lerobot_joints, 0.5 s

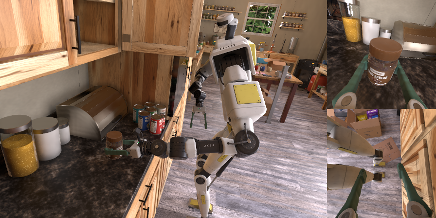R joints 49 42 -90 128 -45 -38 -137, 155 -66 840, -13 51 -85, 98 18 -4, 99. L joints -7 42 23 98 -21 4 -138, 536 601 997, 96 -11 -26, -12 -99 -1, 74. Torso joints 540. Camera 160 1369 1590, 18 -90 -41, -97 -23 9
{"right_j1.pos": 49.2, "right_j2.pos": 41.7, "right_j3.pos": -89.7, "right_j4.pos": 128.0, "right_j5.pos": -45.2, "right_j6.pos": -38.3, "right_j7.pos": -136.9, "right_grip.pos": 80, "left_j1.pos": -6.8, "left_j2.pos": 42.1, "left_j3.pos": 22.8, "left_j4.pos": 97.7, "left_j5.pos": -20.9, "left_j6.pos": 4.1, "left_j7.pos": -137.5, "left_grip.pos": 60, "t1.pos": 540.4}

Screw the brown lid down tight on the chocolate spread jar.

{"right_j1.pos": 49.1, "right_j2.pos": 41.8, "right_j3.pos": -89.8, "right_j4.pos": 128.0, "right_j5.pos": -45.1, "right_j6.pos": -38.3, "right_j7.pos": -137.0, "right_grip.pos": 80, "left_j1.pos": -14.3, "left_j2.pos": 46.2, "left_j3.pos": 25.4, "left_j4.pos": 98.6, "left_j5.pos": -25.7, "left_j6.pos": 17.0, "left_j7.pos": -137.8, "left_grip.pos": 50, "t1.pos": 540.5}
